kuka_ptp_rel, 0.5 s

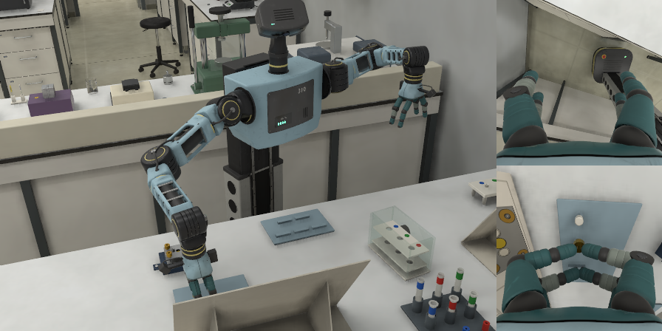R joints 25 73 -19 73 -103 91 6, 434 -565 53, 3 6 -100, -96 29 -1, 5, tips 19 -10 109, 19 10 109, -19 6 108, -19 -6 107. L joints 97 110 -77 134 -78 106 -64, 279 402 211, 0 0 -100, 0 -100 0, 112, tips 19 66 131, 19 -66 131, -19 -66 131, -19 66 131. Torso joints 757. Base. Camera 1362 -1052 988, -72 50 -48, 59 81 -4

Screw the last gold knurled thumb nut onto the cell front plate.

R: PTP_REL {A1 -10.80, A2 27.38, A3 -14.22, A4 16.14, A5 25.50, A6 -20.29, A7 -42.57}
R: GRIP(0.0)
R: SET_thumb({thumb_x 0.0, thumb_y 1.1, thumb_z -0.8})
R: SET_index({index_x 0.0, index_y -1.0, index_z -0.4})
L: PTP_REL {A1 -0.06, A2 -0.25, A3 -0.02, A4 -0.14, A5 -0.04, A6 -0.01, A7 0.11}
